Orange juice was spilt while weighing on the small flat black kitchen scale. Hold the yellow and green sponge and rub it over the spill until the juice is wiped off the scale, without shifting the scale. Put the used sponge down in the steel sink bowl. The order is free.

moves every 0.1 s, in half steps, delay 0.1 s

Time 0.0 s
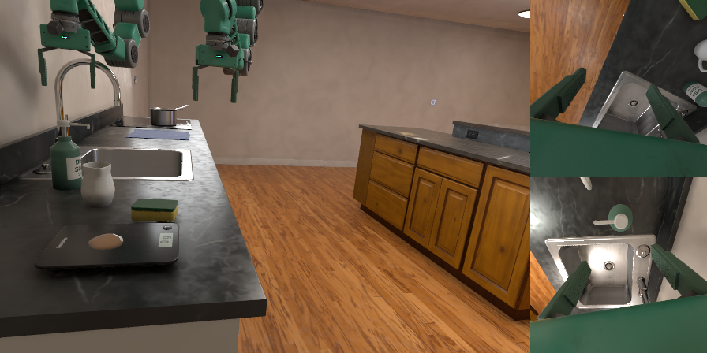C514 R369508498500600500410500457104e369478586 L466511514499600500410499457104e472477603

hold
B499505504
B497518512
B495534522
B494543528
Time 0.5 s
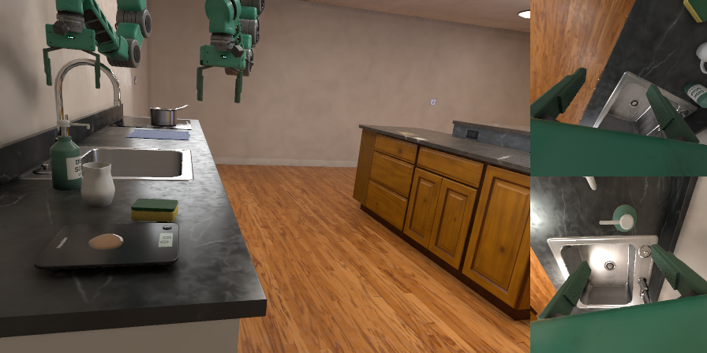C514 R381508500500600500412500453104e375478588 L478511520499600500412500453104e478477609

B494542528
B495530520
B499513510
B507498512
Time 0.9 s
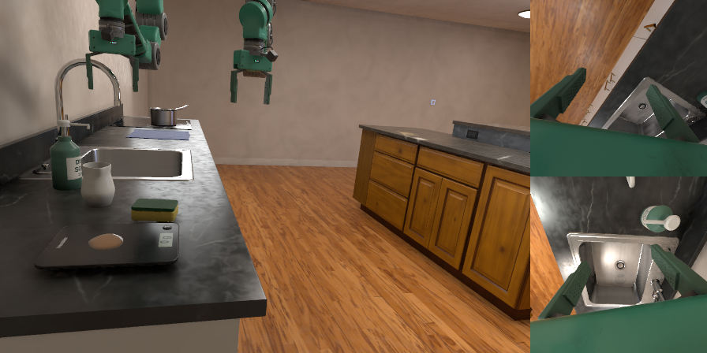C514 R397509505500600500414500449104e389478593 L492512530499600500414499448104e490477620

B519488526
B531483545
B541480558
B546478567
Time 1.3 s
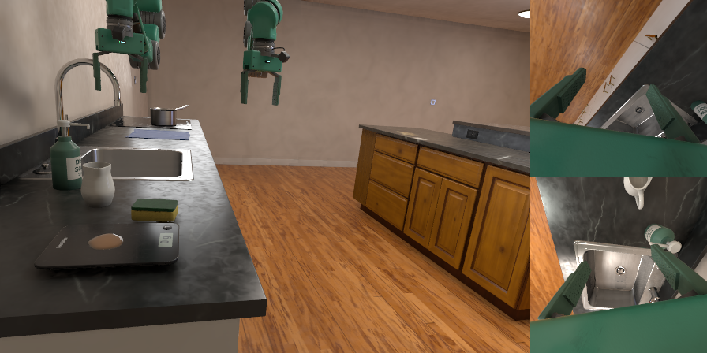C514 R416508485500600500422500438104e394478575 L507511522499600500422499438104e492477613

B548477568
B545478565
B538482554
B527487540
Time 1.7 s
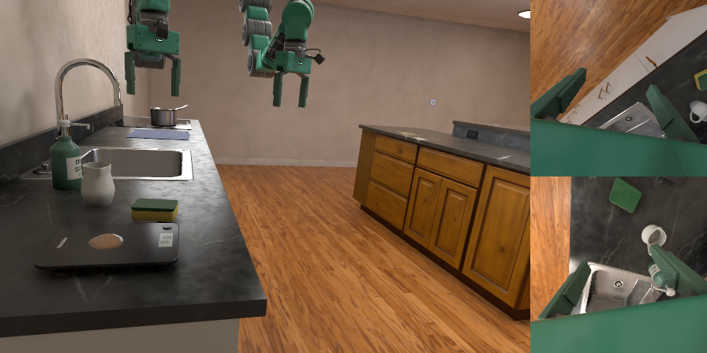C514 R444508464500600500434500425104e408478548 L528511516499600500434499425104e498477603

B514493522
hold
hold
hold
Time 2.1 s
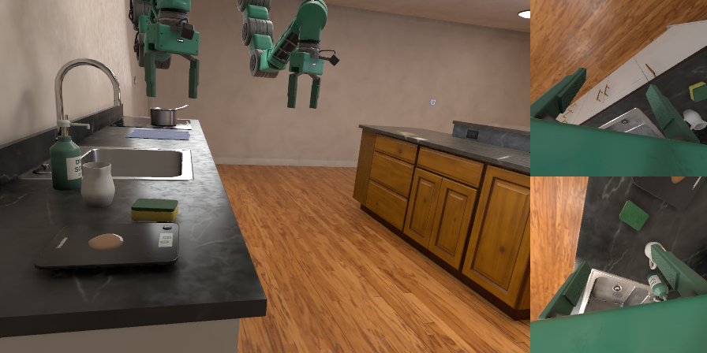C514 R448509462500600500435500424104e412478543 L530512517499600500436499423104e499477601

hold
hold
hold
R500504500 L500504500
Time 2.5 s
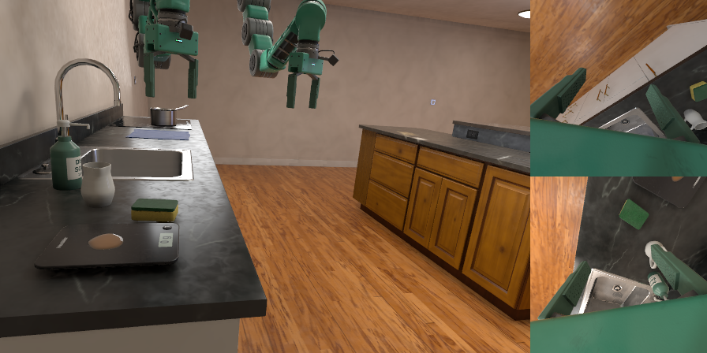C514 R448508462500600500435500424104e412478543 L530511517499600500436500423104e499477601

R500514500e500514500 L500514500e500514500
R500528500e500528500 L500528500e500530500
R500544500e500544500 L500544500e500544500
R500554500e500552500 L500554500e499548503
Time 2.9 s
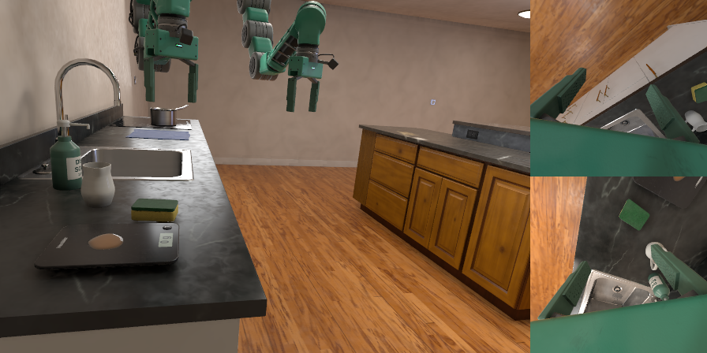C514 R448513462500600500435500424104e412483543 L530516517499600500436499423104e499482601

R500558500e499554503 L500560500e499550503
R500554500e498550501 L498554501e499550503
R500552500e498550501 L500550500e500550500
R500550500e500550500 L500548500e500550500
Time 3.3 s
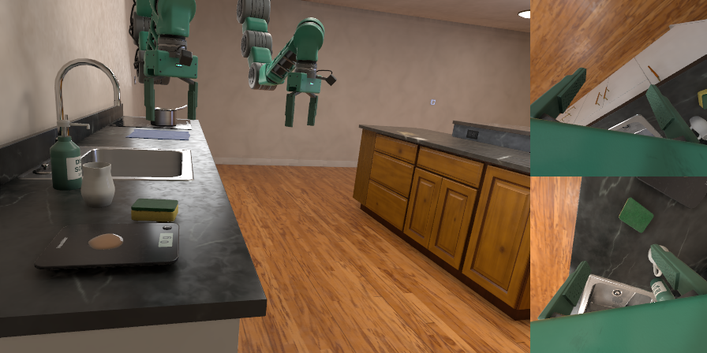C514 R448524462500600500435500424104e412493543 L530527517499600500436500423104e499491601

R500548500e500550500 L500548500e500548500
R500546500e500546500 L500546500e500548500
R500546500e500546500 L500546500e500548500
R500548500e500548500 L502546499e502548499
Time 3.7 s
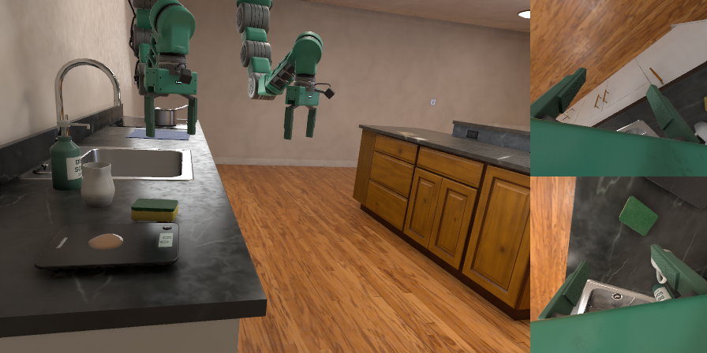C514 R448534462500600500435500424104e412502543 L530537517499600500436500423104e499501601

R500546500e500548500 L500548500e500548500
R500548500e500548500 L500548500e500548500
R500544500e500546500 L500544500e500548500
R500532500e501540497 L500532500e501542497
